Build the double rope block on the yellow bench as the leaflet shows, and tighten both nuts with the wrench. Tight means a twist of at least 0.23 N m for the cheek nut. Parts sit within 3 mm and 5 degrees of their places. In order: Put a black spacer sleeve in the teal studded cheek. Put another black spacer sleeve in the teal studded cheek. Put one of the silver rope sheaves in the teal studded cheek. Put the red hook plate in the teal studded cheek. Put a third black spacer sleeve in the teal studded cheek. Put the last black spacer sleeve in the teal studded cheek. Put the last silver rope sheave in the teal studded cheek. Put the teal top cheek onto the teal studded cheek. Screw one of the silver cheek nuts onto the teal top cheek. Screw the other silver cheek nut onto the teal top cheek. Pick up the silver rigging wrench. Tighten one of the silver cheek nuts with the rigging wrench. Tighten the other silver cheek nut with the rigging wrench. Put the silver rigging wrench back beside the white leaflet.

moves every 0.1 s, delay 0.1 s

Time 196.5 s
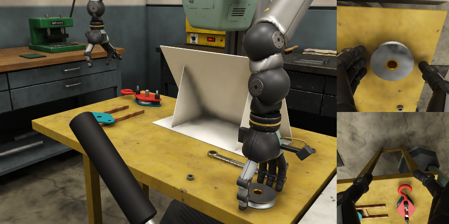C519 R423567614500600500568500573072t500454645i523603629m500544647r477602629e438467680 L548598401500600500431500427092t500555645i523446646m500446646r477444647e584486455

Lt500501500i500500501r500501500
Li500499500
Li500500499
Lt500499499m500502500r500501500
Lt500495500i500503500m500506500r500505500
Li500506500
Lt500496500m500506500r500505500
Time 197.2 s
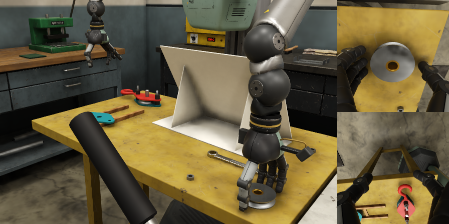C519 R423567614500600500568500573072t500454645i523603629m500544647r477602629e438467680 L549599402500600500431500427089t500555645i523446646m500448646r477447647e584486455

Li500505500m500506500r500505500
Lt500498500i500505500m500506500r500505500
Lt500498500i500505500m500506500r500505500
Lt500496500i500505500m500505500r500505500
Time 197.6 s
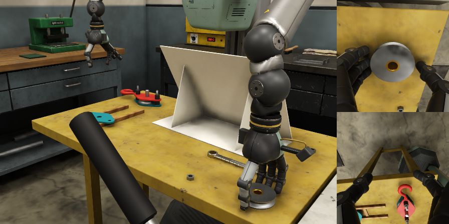C519 R423567614500600500568500573072t500454645i523603629m500544647r477602629e438467680 L549599402500600500431500427078t500551645i523452646m500455646r477453646e584486455

Lt500496500i500505500m500500501r500505500
Lt500495500i500505500r500505500
Lt500496500i500505500m500499500r500505500
Lt500496500i500505500r500505500
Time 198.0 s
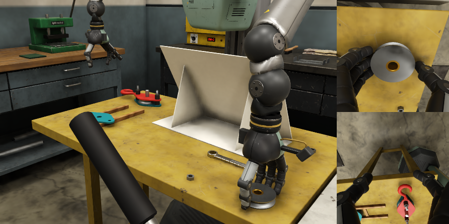C519 R423567614500600500568500573072t500454645i523603629m500544647r477602629e438467680 L549599402500600500431500427074t500548645i523458646m500456647r477459646e584486455

Lt500496500i500505500r500505500
Lt500495500i500505500r500505500
Lt500501500i500505500r500501500
Lt500497500i500501500m500502500r500501500
Lt500492500i500503500m500504500r500503500
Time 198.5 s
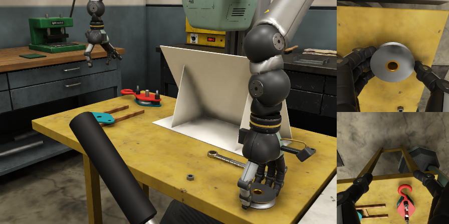C519 R423567614500600500568500573072t500454645i523603629m500544647r477602629e438467680 L549599402500600500431500427072t500546645i523464647m500456647r477463647e584486455

Lt500486498i500505499m500507499r500506499
Lt500485498i500506499r500507499
Lt500485498i500508499m500508500r500508499
Lr500508499
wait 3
L500497502
L501495502
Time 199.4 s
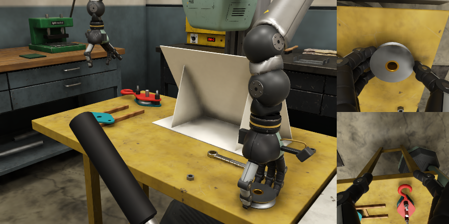C519 R423567614500600500568500573072t500454645i523603629m500544647r477602629e438467680 L549599402500600500431500427068t500543645i523464646m500457647r477464646e583486455

L501493502
L500492502
L500492502
L500492501
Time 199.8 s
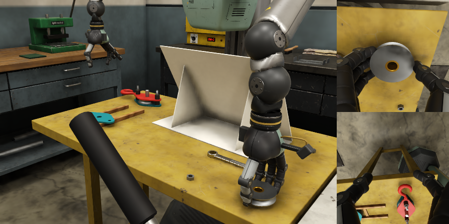C519 R423567614500600500568500573072t500454645i523603629m500544647r477602629e438467680 L549597402500600500431500427068t500543645i523464646m500457647r477464646e585485455

L500492501
hold
hold
hold
L501493502
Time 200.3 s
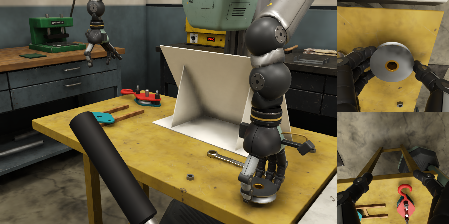C519 R423567614500600500568500573072t500454645i523603629m500544647r477602629e438467680 L549596402500600500431500427068t500543645i523464646m500457647r477464646e585485455

L501487502
L501481502
L500477503
L496475507
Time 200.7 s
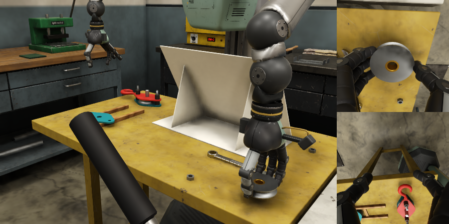C519 R423567614500600500568500573072t500454645i523603629m500544647r477602629e438467680 L549592402500600500431500427068t500543645i523464646m500457647r477464646e587483455

L490474512500499500500
L483478521
L475483528
L471489531
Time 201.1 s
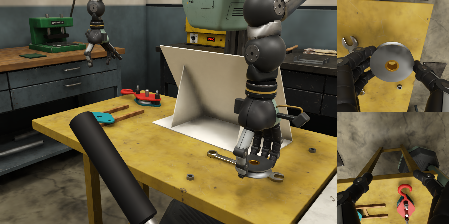C519 R423567614500600500568500573072t500454645i523603629m500544647r477602629e438467680 L545582407500600499432499427068t500543645i523464646m500457647r477464646e592481456

L471494532
L471496533
L473496532
L473495533
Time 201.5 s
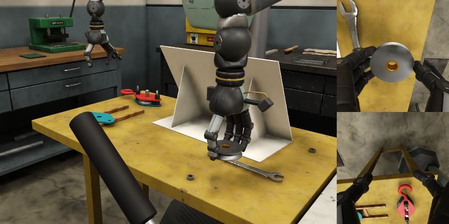C519 R423567614500600500568500573072t500454645i523603629m500544647r477602629e438467680 L532580420500600499432499427068t500543645i523464646m500457647r477464646e590481456

L473494533
L473494533
L472495534
L473496533
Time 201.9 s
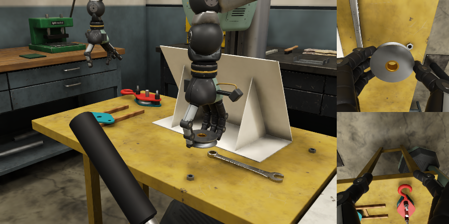C519 R423567614500600500568500573072t500454645i523603629m500544647r477602629e438467680 L519579434500600499432499427068t500543645i523464646m500457647r477464646e584480455

L472495533
L472495532
L472495532e471495499
L473495532
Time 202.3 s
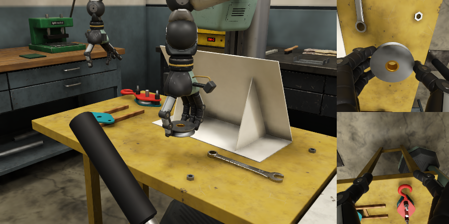C519 R423567614500600500568500573072t500454645i523603629m500544647r477602629e438467680 L507578448500600499432500427068t500543645i523464646m500457647r477464646e575479454

L473496533
L473496532
Re500500498 L471494532e465496504
L471495531
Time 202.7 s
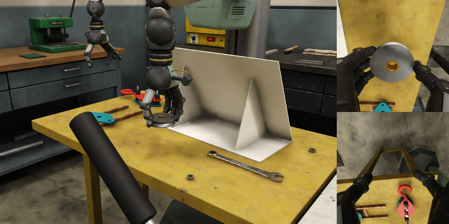C519 R423567614500600500568500573072t500454645i523603629m500544647r477602629e438466680 L494577462500600499432500427068t500543645i523464646m500457647r477464646e562478454

L471495531
L472496533e463494510
L474497533e463490512
L474495533
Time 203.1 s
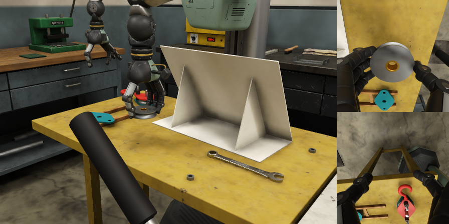C519 R423567614500600500568500573072t500454645i523603629m500544647r477602629e438466680 L481576476500600500432500427068t500543645i523464646m500457647r477464646e547476458

L473495533
L473496533
L474495531e465498519
L473495531
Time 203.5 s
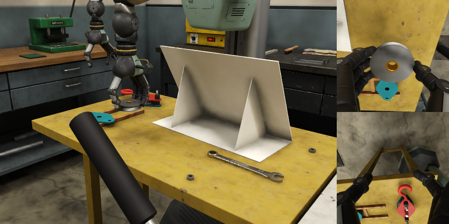C519 R423567614500600500568500573072t500454645i523603629m500544647r477602629e438466680 L469575490500600499432500427068t500543645i523464646m500457647r477464646e532475464

L472495531e464491525
L473496531
L472495530
L473496531e469500529
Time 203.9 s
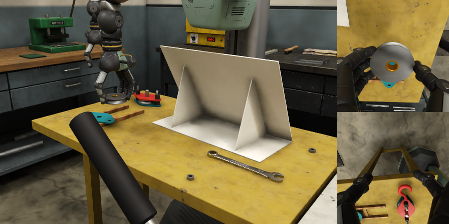C519 R423567614500600500568500573072t500454645i523603629m500544647r477602629e438466680 L456574504500600499432500427068t500543645i523464646m500457647r477464646e517472474

L473495532
L477495534
L482496537
L493497540
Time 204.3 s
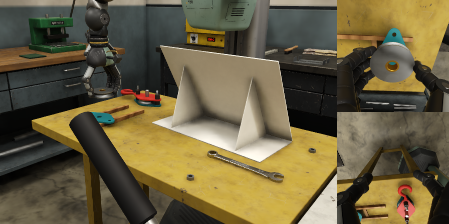C519 R423567614500600500568500573072t500454645i523603629m500544647r477602629e438466680 L444573518500600499432500427068t500543645i523464646m500457647r477464646e504473486

L504498541e485496522
L515498538e491490515
L522497534
L528499533
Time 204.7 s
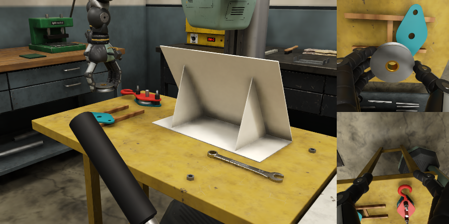C519 R423567614500600500568500573072t500454645i523603629m500544647r477602629e438466680 L444573536500600499432499427068t500543645i523464646m500457647r477464646e498471495

L529498532
L529499531
L529499531e494499511
L530499532e492489518
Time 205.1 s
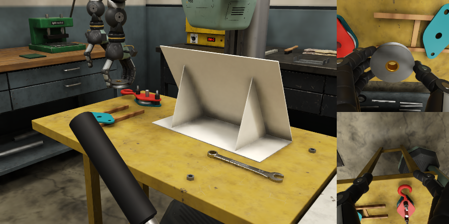C519 R423567614500600500568500573072t500454645i523603629m500544647r477602629e438466680 L455573550500600499432499427068t500543645i523464646m500457647r477464646e497472497

L529498532
L529499531
L529500531e491503519
L526501527
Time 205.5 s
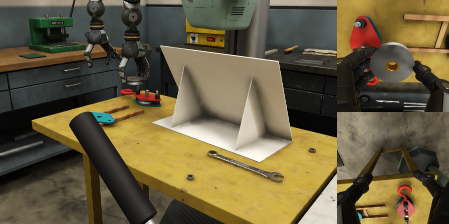C519 R423567614500600500568500573072t500454645i523603629m500544647r477602629e438466680 L468574565500600499432499427068t500543645i523464646m500457647r477464646e494470503

L522502524
L517506518
L511509511
L505510504
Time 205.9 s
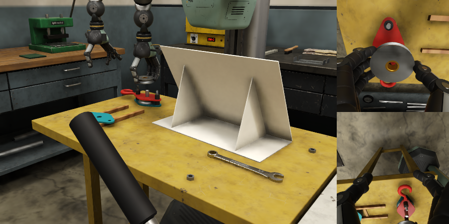C519 R423567614500600500568500573072t500454645i523603629m500544647r477602629e438466679 L477576575500600499432499427068t500543645i523464646m500457647r477464646e490473510

L502509500
hold
hold
hold
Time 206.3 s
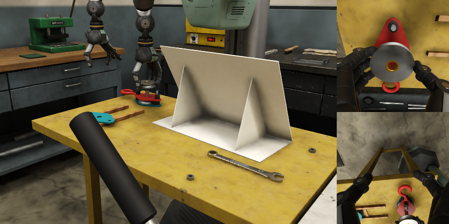C519 R423567614500600500568500573072t500454645i523603629m500544647r477602629e438466679 L478581576500600499432500427068t500543645i523464646m500457647r477464646e490476512

L502498500
hold
hold
L502498499
L502499498
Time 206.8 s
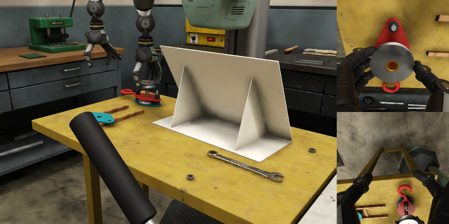C519 R423567614500600500568500573072t500454645i523603629m500544647r477602629e438466679 L478581577500600499432500427068t500543645i523464646m500457647r477464646e490476512

hold
hold
L502499500
L502501500
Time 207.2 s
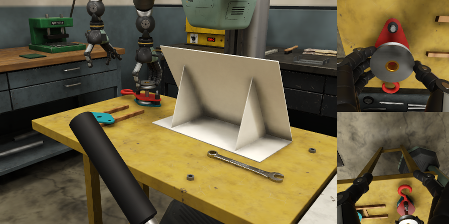C519 R423567614500600500568500573072t500454645i523603629m500544647r477602629e438466679 L478581576500600499432500427068t500543645i523464646m500457647r477464646e490476511

L502503500
L502504499
L502504499
L502502500
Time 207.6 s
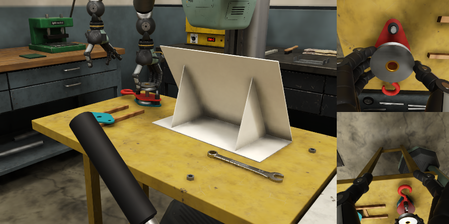C519 R423567614500600500568500573072t500454645i523603629m500544647r477602629e438466679 L479583576500600499432500427068t500543645i523464646m500457647r477464646e490477512

hold
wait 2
L501498499
L501499499
L501500499
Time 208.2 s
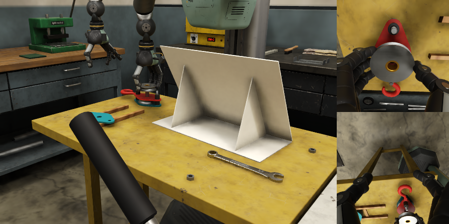C519 R423567614500600500568500573072t500454645i523603629m500544647r477602629e438466679 L479584576500600499432500427068t500543645i523464646m500457647r477464646e490478512

L501501500
L501502500
L501502500
L501502499
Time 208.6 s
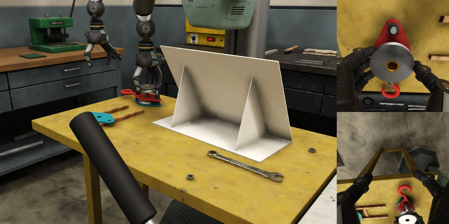C519 R423567614500600500568500573072t500454645i523603629m500544647r477602629e438466679 L478585576500600500432500427068t500543645i523464646m500457647r477464646e489479512

L501501499
L501501499
L502501499
hold
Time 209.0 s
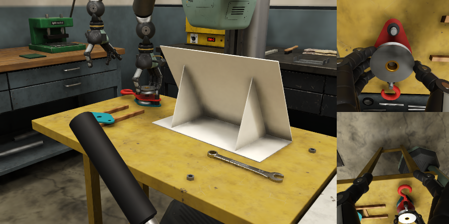C519 R423567614500600500568500573072t500454645i523603629m500544647r477602629e438466679 L478587576500600499432500427068t500543645i523464646m500457647r477464646e489480512

hold
hold
L501499500
L501501500
L502503500
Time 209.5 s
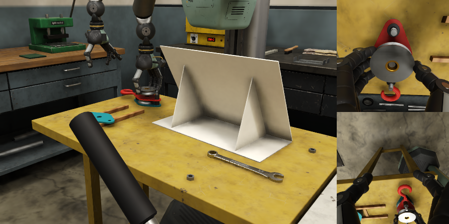C519 R423567614500600500568500573072t500454645i523603629m500544647r477602629e438466679 L478588576500600499432500427068t500543645i523464646m500457647r477464646e489480512

L502504500
L501504500
L501502499
L502501500
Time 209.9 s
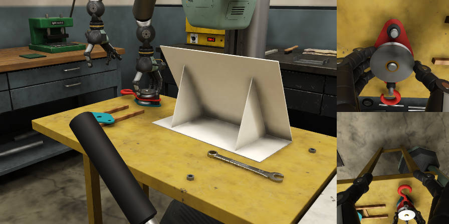C519 R423567614500600500568500573072t500454645i523603629m500544647r477602629e438466679 L478590576500600499432500427068t500543645i523464646m500457647r477464646e489482512

L502501500
L502501500
L502500500
hold
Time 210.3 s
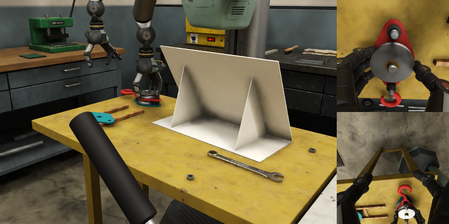C519 R423567614500600500568500573072t500454645i523603629m500544647r477602629e438466679 L479591576500600499432500427068t500543645i523464646m500457647r477464646e489483513

hold
L502499500
L501501499t500490499i500506499m500506499r500505499
Lt500497500i500502500m500502500r500502500
Lt500501500i500499500m500499500r500499500
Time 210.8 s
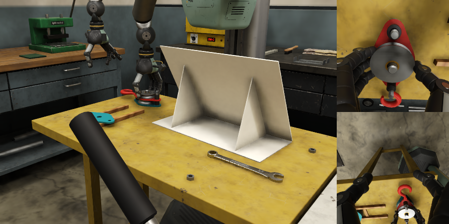C519 R423567614500600500568500573072t500454645i523603629m500544647r477602629e438466679 L479592576500600500432500427068t500543645i523464646m500457647r477465646e489484513

hold
Lt500503500i500496500m500497500r500496500
Lt500503500i500496500m500497500
Lt500505500i500493500m500496500r500494500
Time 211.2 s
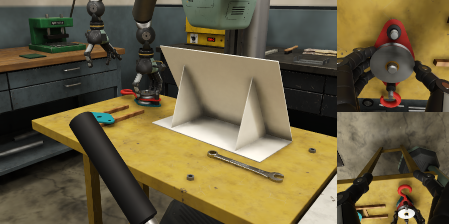C519 R423567614500600500568500573072t500454645i523603629m500544647r477602629e438466679 L478592576500600500432500427070t500544645i523464646m500456647r477464646e489484512

L502500500t500507500i500486500m500493500r500487500
Lt500510500i500481500m500490500r500481500
Lt500511500i500482500m500489500r500480500
Lt500511500m500489500r500488500
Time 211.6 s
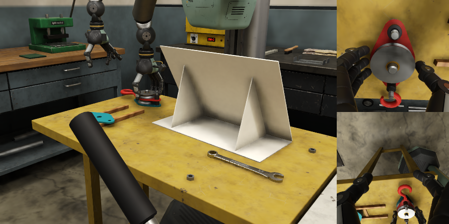C519 R423567614500600500568500573072t500454645i523603629m500544647r477602629e438466679 L479592576500600500432500427085t500551645i523449646m500448647r477449646e489484513

Li500495500m500493500r500495500
Lt500504500i500499500m500497500
Lm500501500
Lr500501500
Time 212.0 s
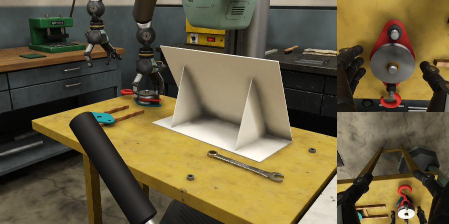C519 R423567614500600500568500573072t500454645i523603629m500544647r477602629e438466679 L479592576500600499432500427101t500559645i523441646m500440647r477441646e489484513

hold
hold
Lm500501500
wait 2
L501495500
L501491500
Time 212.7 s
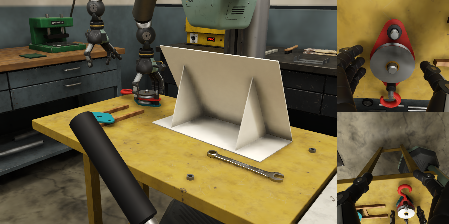C519 R423567614500600500568500573072t500454645i523603629m500544647r477602629e438466679 L479592576500600499432500427100t500560645i523441646m500442647r477442646e489484513

Re500500499 L502486500e500488501
Re500504500 L502481500500501500500
L500476499
L499473495
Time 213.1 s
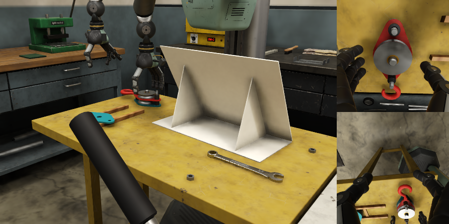C519 R423567614500600500568500573072t500454645i523603629m500544647r477602629e438466680 L479585576500600499431499427100t500560645i523441646m500442647r477442646e489479512

L494474487
L488479478
L484488472
L481495469500499500500
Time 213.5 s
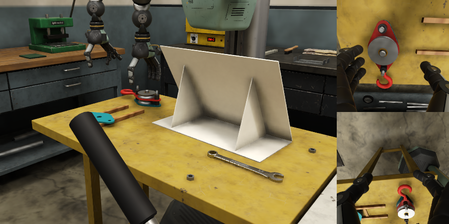C519 R423567614500600500568500573072t500454645i523603629m500544647r477602629e438467680 L474575569500600499431499427100t500560645i523441646m500442647r477442646e492471507

L480499468
L481500469
L482500469500499500500e508496487
L481501468
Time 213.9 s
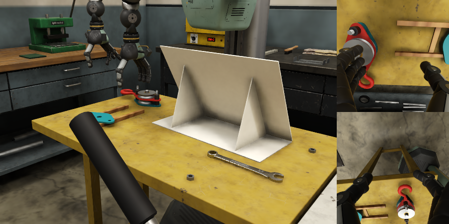C519 R423567614500600500568500573072t500454645i523603629m500544647r477602629e438467680 L465575555500600500432500427100t500560645i523441646m500442647r477442646e497470498

L481501469
L480501469
L479500469499499501500
L479500470
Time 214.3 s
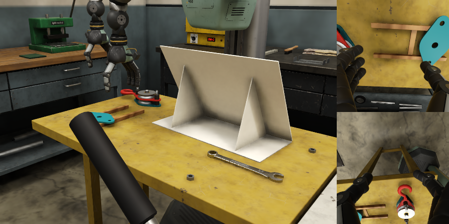C519 R423567614500600500568500573072t500454645i523603629m500544647r477602629e438466680 L456575541500600500433500426100t500560645i523441646m500442647r477442646e500469493

L479500470
L479500469500499500500
L479502468
L481507469e498504502
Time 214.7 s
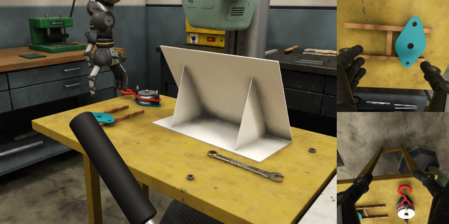C519 R423567614500600500568500573072t500454645i523603629m500544647r477602629e438466680 L445576528500600499434500425100t500560645i523441646m500442647r477442646e501469491

L488514477
L493520487500499501500
L498522494
L501519498
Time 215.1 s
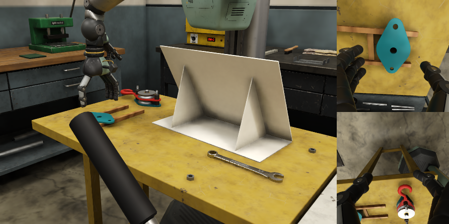C519 R423567614500600500568500573072t500454645i523603629m500544647r477602629e438466680 L440583519500600499435500424100t500560645i523441646m500442647r477442646e500473492

L502515500
L501510500
L501505500
hold
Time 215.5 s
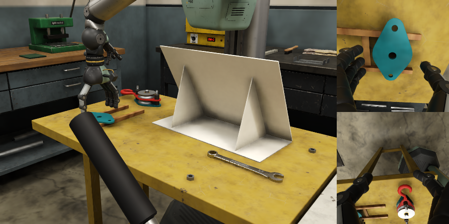C519 R423567614500600500568500573072t500454645i523603629m500544647r477602629e438466680 L440589519500600499434499424100t500560645i523441646m500442647r477442646e499478493

L502499500
hold
hold
hold
L501501500t500498500i500503500m500502500r500502500
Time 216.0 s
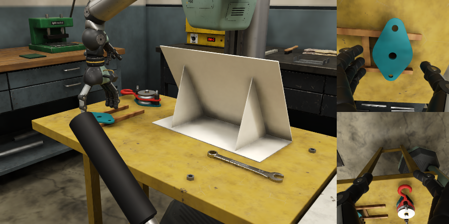C519 R423567614500600500568500573072t500454645i523603629m500544647r477602629e438466680 L440589519500600499435499424100t500560645i523441646m500442647r477442646e499478493

L502503500t500496500m500501500
L502506500t500499500i500502500
L502508500t500499500i500502500r500502500
L502510499t500494501i500504501m500503501r500504501
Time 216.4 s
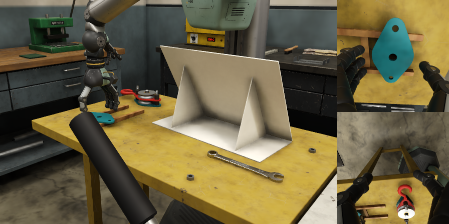C519 R423567614500600500568500573072t500454645i523603629m500544647r477602629e438466680 L440591520500600499435499424097t500558645i523444646m500443647r477444646e499479493

L503510499t500501500i500501500m500500499r500501500
L503508499t500501500i500499500m500501500r500499500
L502506500
L502504500
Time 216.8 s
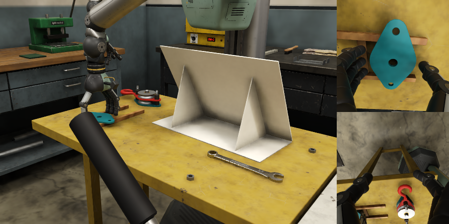C519 R423567614500600500568500573072t500454645i523603629m500544647r477602629e438466680 L440596519500600499435499424095t500557645i523445647m500444647r477445647e498482494

L501503499
L501501499
hold
hold
